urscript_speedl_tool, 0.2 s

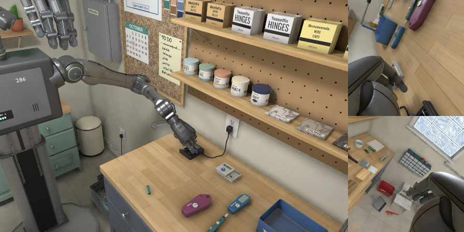R -249 147 586, 0 100 0, 65 0 -76, 114, tips 18 -13 147, 25 124 148, 5 125 149, -15 125 145, -33 123 122. L 101 846 1106, 35 90 26, -59 -1 81, 36, tips 18 -19 148, 18 -93 149, 7 -52 88, -12 -48 79, -26 -47 71. Camera 929, 2 51 86, 100 -3 0

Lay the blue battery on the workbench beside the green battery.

speedl(in_tool([0.000, 0.000, 0.000, 0.00, 0.00, 0.00]), a=5) # right
rq_move(0) # right
set_thumb([0.000, 0.000, 0.000]) # right
set_index([0.000, 0.000, 0.000]) # right
set_middle([0.000, 0.000, 0.000]) # right
set_ring([0.000, 0.000, 0.000]) # right
set_little([0.000, 0.000, 0.000]) # right
speedl(in_tool([-0.127, 0.032, 0.066, -0.05, -0.08, -0.14]), a=5) # left
rq_move(175) # left
set_thumb([0.000, 0.000, 0.000]) # left
set_index([0.000, 0.000, 0.000]) # left
set_middle([0.000, 0.000, 0.000]) # left
set_ring([0.000, 0.000, 0.000]) # left
set_little([0.000, 0.000, 0.000]) # left
